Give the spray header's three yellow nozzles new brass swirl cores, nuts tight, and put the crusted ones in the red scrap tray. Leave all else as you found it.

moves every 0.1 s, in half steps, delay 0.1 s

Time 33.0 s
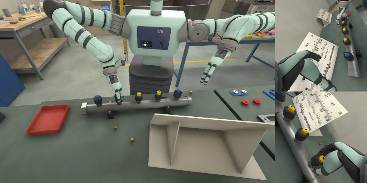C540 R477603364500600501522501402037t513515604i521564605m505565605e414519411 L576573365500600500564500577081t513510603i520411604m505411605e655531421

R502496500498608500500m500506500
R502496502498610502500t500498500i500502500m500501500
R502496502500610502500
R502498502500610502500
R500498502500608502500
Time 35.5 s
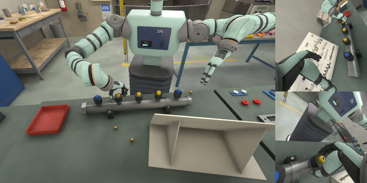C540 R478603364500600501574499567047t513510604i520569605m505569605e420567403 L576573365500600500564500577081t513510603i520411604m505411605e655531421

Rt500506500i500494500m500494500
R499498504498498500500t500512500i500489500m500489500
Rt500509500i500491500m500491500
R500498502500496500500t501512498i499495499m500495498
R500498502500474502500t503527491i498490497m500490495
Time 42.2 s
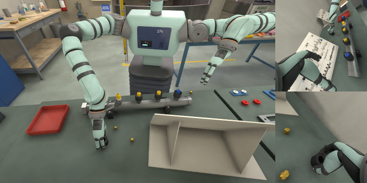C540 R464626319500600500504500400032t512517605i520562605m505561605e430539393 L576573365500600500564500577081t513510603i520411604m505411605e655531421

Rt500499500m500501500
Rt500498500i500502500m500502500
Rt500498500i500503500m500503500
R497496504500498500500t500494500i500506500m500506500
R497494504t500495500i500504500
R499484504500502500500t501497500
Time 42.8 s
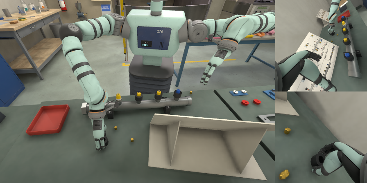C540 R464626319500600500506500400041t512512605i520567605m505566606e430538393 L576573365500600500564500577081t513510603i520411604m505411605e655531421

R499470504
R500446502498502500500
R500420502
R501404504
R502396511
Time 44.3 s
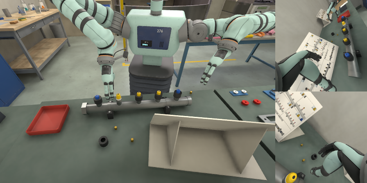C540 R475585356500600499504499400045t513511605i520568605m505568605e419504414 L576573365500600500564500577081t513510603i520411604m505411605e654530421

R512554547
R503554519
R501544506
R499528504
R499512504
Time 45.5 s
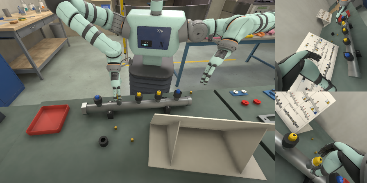C540 R478600364500600500504500400045t513511605i520568605m505568605e420512408 L576573365500600500564500577081t513510603i520411604m505411605e654530421

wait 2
R500498502
hold
Rt500507500i500494500m500494500
R502496500t500512500i500489500m500489500
Rt500513500i500488500m500488500
R500498502500502500500t500512500i500488500m500487500
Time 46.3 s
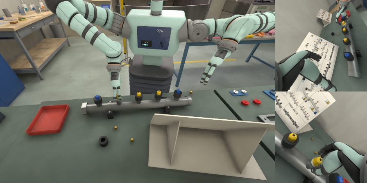C540 R478599363500600500504500400031t513518605i520561605m505561606e420512408 L576573365500600500564500577081t513510603i520411604m505411605e654530421

Rt500502499i500498500m500498499
Rt500505498i499497499m500497498
Rt500503500i500496500m500496500
R500496502500502500500t500503500m500496500
Rt500497501m501499501
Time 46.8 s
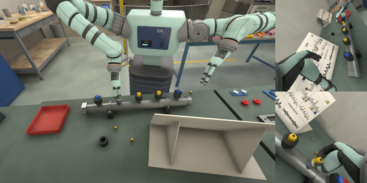C540 R478599363500600500503500400014t513526604i520552605m505553605e420512408 L576573365500600500564500577081t513510603i520411604m505411605e654530421

Rt500502499i500500499m500500499
Rt501507498i499499499m500499499
R498498502500502500500t501509497m500498498
Rt500506498m500498499
R499496504t500505499i500497499m500497499
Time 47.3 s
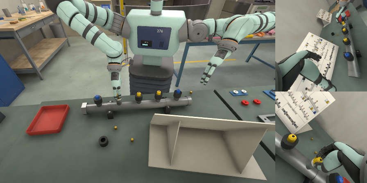C540 R478599363500600500501500400013t513527604i520552605m505553605e420512408 L576573365500600500564500577081t513510603i520411604m505411605e654530421

hold
hold
R498498502500502500500
hold
R500490502
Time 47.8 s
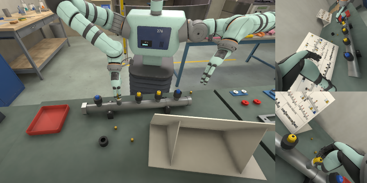C540 R478599363500600500500500400012t513527604i520551605m505553605e421512408 L576573365500600500564500577081t513510603i520411604m505411605e654530421

R500480502498498500500
R498460502
R494438499
R479434480500502500500
R455448452500504500500e486478532
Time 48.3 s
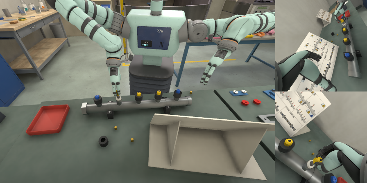C540 R477589362500600500501500400012t513527604i520551605m505553605e418505414 L576573365500600500564500577081t513510603i520411604m505411605e654530421

R438468433500506500500e488492520
R432484422t500507498i499497499m500497499
R430498419500504500500t501508498m500496499
R430506421500506500500i499496499
R431518426498506502500t501508498
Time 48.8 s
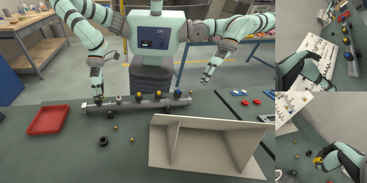C540 R460585343500600501497501400012t513527604i520551605m505553605e416507415 L576573365500600500564500577081t513510603i520411604m505411605e655531421

R439538431498504502500
R449562443498504500500
R464584460498504500500
R478598476498506502500
R489604492498506502500
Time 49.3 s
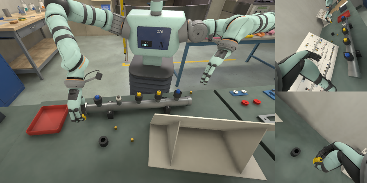C540 R446601327500600501492501400012t513527604i520551605m505552605e418521406 L576573365500600500564500577081t513510603i520411604m505411605e655531421

R498600500498504500500
R501592504498504500500
R503572505498504500500
R501548504498504500500
R501526504500504500500
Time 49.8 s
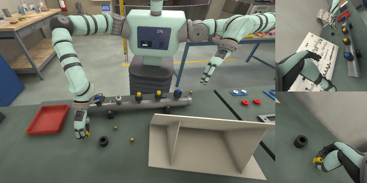C540 R446624326500600500488500401012t513527604i520551605m505552605e419536401 L576573365500600500564500577081t513510603i520411604m505411605e655531421

hold
hold
hold
hold
R500498502t500506498i499497499m500497499
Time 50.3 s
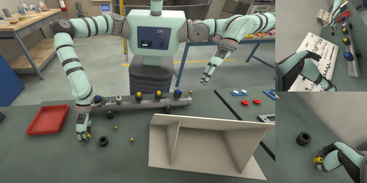C540 R446627326500600500487500401012t513527604i520551605m505552605e419537400 L576573365500600500564500577081t513510603i520411604m505411605e655531421

Rt500502500i500499500m500499500
Rt500499500i500501500m500501500
R500498502500498500500t500499500
Rt500498500i500502500m500502500
Rt500498500i500503500m500503500
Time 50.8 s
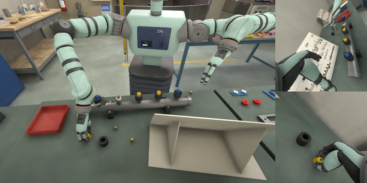C540 R446627326500600500487500401015t513526604i520552605m505554605e419537400 L576573365500600500564500577081t513510603i520411604m505411605e655531421

Rt500495500i500505500m500505500
R499494504i500505500m500504500
R499484504
R500468502498502500500
R500440502
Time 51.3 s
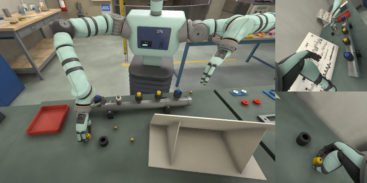C540 R446625326500600500487500401025t513521604i520558605m505558605e419535401 L576573365500600500564500577081t513510603i520411604m505411605e655531421

R500414502e502436512
R501398504e504428515
R505392509e500432524
R515394521502500500500e497436530
R527400533
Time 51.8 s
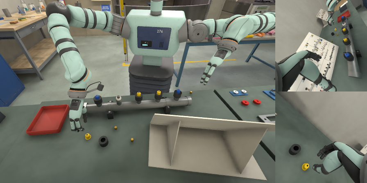C540 R447601327500600499487499401025t513521604i520558605m505559605e418517408 L576573365500600500564500577081t513510603i520411604m505411605e655531421

R542418552
R555442570
R564464580
R569484585
R571494585
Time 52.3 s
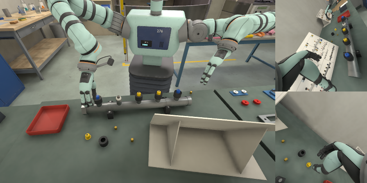C540 R460584344500600499486499401025t513521604i520558605m505559605e417505415 L576573365500600500564500577081t513510603i520411604m505411605e654530421

R571502585
R564522578
R552544566
R532558540
R511560516e520530463
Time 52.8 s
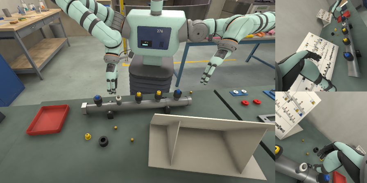C540 R477591363500600500486500401025t513521604i520558605m505559605e423506409 L576573365500600500564500577081t513510603i520411604m505411605e654530421

R499546504
R497530504
R499512504
hold
hold
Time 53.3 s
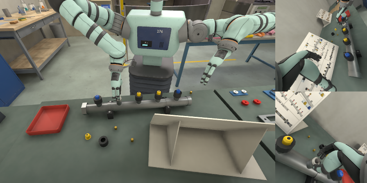C540 R478600364500600500486500401025t513521604i520558605m505559605e425510405 L576573365500600500564500577081t513510603i520411604m505411605e655531421

hold
R498498500t500503500i500498500m500497500 Lt500498501i500505501m500503500
R500498500t500505500i500495500m500495500 Lt500492501i500511501m500508500
R500498500500502500500m500495500 Lt500488501i500514501m500512500
R500496502t500504500i500495500m500495500 Lt500488501i500512500m500512500
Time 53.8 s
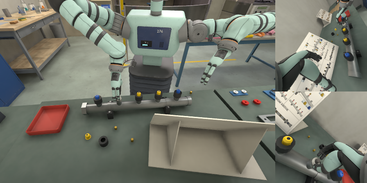C540 R478600363500600500486500401019t513523604i520556605m505555605e425510405 L576573365500600500564500577077t513507604i520419606m505415605e655531421

Rt500504500i500495500m500495500 Li500511500m500512500
Ri500495500m500495500 Lt500494499i500511500m500512500
R500498502500502500500t500504500i500495500m500495500 Lt500497498i500511500m500512500
Rt500504500i500495500m500495500 Lt500493499i500511500m500512500
Rt500499500i500495500m500499500 Lt500489500i500506500m500510500e501512494
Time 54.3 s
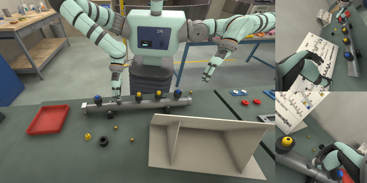C540 R478600363500600500485500401008t513528605i520549605m505549606e426510405 L576573365500600500564500577047t513494605i520436606m505434605e655531421

Ri500494500 Lt500489500i500505500m500505500e504528490
Rt500504498i499499499m500497498 L494498501500502500500t500489500m500504500e501526484
Rt500510497i499499498m500495498 L476500496500506500500t500498499i500503499m500503499e491500470
Rt501511497 L453502490500508500500t500495499i500504499m500505499e482512440
Ri499498499 L428504482500508500500t500497500i500499500m500501500
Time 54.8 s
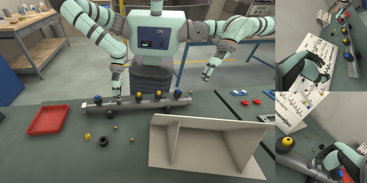C540 R478600363500600500485500401006t513529604i520546605m506548605e426510404 L573573364500600500566500575026t513482604i520443605m505443605e653536413

R498498502500502500500t500508498 L407506476500510500500t500496500i500501500m500501500
Rt500507498m499494497 L397506475498512500500t500500501i500498501m500498501
R498494502 L397506475498512500500t500499500i500499500
R497480504 L398506477498510502500
R497462506 L400506477498510502500t500499500m500499500
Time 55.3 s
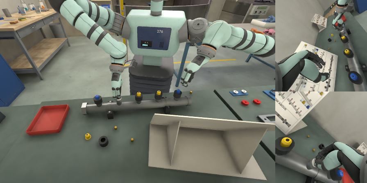C540 R478600363500600500484500401005t513529604i520546605m505548606e426509405 L548576357501600501573499568024t513479605i520443605m505443605e632551383

R489436504500504500500 L400508477498510502500e405536435
R472420497500506500500 L401508475500510502500e404532445
R441440490500506500500 L401508473500510502500e406528456
R410468481500508500500t500509498i499496499 L401508473498510502500
R396486477500508500500t500510497m500494497 L401510473497510504500
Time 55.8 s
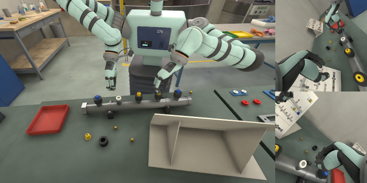C540 R469585362500600500480500402005t513529604i520546605m505548605e416502419 L520579350501600501580498560024t513479605i520443605m505442605e606557368

R392494478500508500500m500493497 L401510473499510504500
R394498478500506500500i499496498 L403508474500510502500
R396496478498506502500e458534544 L405508474498510502500
R396496478498508502500 L405512474497510504500
R396496478500508502500 L409522475499510504500
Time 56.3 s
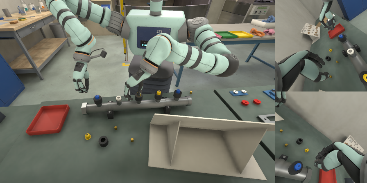C540 R439584355500600500473500404005t513530604i520546605m506548606e404510434 L493582342502600500586498551024t513479605i520442605m505442605e580559365

R396496477500508502500 L423542477499508504500
R398498477500508502500e483526515 L441566480499508504500
R398500477500508502500e486524510 L464584488499510504500
R398504479498508502500e492520499 L485596493497510504500
R404518480498506502500e496520487 L498596498497510504500
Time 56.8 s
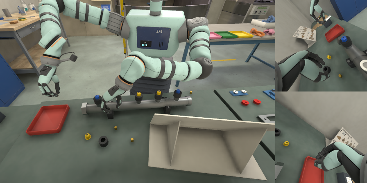C540 R409585348500600501467501406005t513530604i520546605m506548606e399515438 L475599338501600500590499543024t513479605i520442605m505442605e565568369

R414540481500506500500e500522476 L506588499500510502500
R432564484500508500500 L506566501500510502500
R449584487498508502500 L504540501500508502500
R473598493498508502500 L502518500
R490600498498508502500
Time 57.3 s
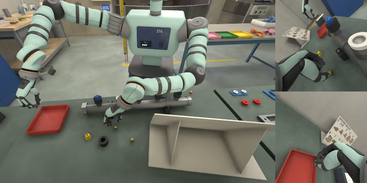C540 R389602344501600501460501408005t513530604i520546605m506548605e399524430 L475618337500600500594500534024t513479605i520442605m505442605e565576373

R502594500498506502500 L504496503
R506580501500506500500
R508558503500508500500
R508534501
R506512501t499509497i500498499m499494497
